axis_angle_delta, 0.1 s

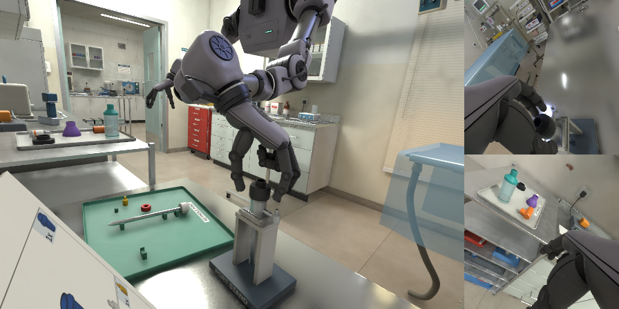R 345 -388 240, 0 0 -100, 100 0 0, 96, tips 15 -12 123, 26 105 124, 5 106 125, -16 106 122, -40 102 103. L 486 517 179, 1 0 -100, 60 -80 0, 47, tips 15 -16 124, 23 -78 125, 5 -78 125, -11 -40 66, -27 -38 59. Base. Camera 735 779 327, -57 -78 -26, -82 57 7

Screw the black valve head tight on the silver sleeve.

right position: -0.1 0.0 0.0; rotation: 0.20 0.98 -0.02 0.1
left position: -0.1 -0.1 0.0; rotation: -0.01 0.83 0.55 0.2; gripper: 4.7; thumb: 0.0 0.1 0.0; index: 0.0 -0.1 0.0; middle: 0.0 0.0 0.0; ring: 0.0 0.0 0.0; little: 0.0 0.0 0.0
